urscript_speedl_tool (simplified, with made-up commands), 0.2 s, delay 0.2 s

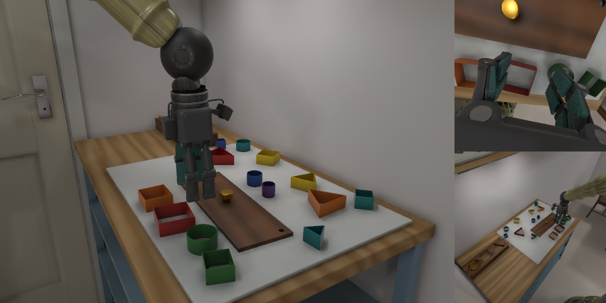R -65 262 588, 1 100 1, 34 1 -94, 67. Base. Camera 358, -1 32 95, 100 2 0

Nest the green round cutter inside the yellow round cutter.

speedl(in_tool([-0.016, 0.104, 0.053, 0.00, -0.02, 0.02]), a=5)
rq_move(102)
set_base([0.000, 0.000, 0.00])
